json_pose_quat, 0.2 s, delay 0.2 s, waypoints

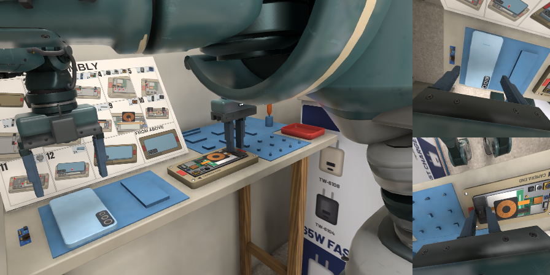R 356 -34 38, 0 0 -100, -2 100 0, 22. L 362 341 74, 0 0 -100, 1 -100 0, 92. Base. Camera -116 395 271, 77 -56 -31, -60 -80 -6
{"right": {"position": [0.356, -0.034, 0.038], "rotation": [0.001, -0.009, 1.000, 0.002], "gripper": 0.022}, "left": {"position": [0.362, 0.341, 0.074], "rotation": [0.002, -1.000, -0.003, -0.001], "gripper": 0.092}, "base": [0.000, 0.000, 0.000]}

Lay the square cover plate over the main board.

{"right": {"position": [0.362, -0.040, 0.047]}, "base": [-0.001, 0.000, 0.000]}
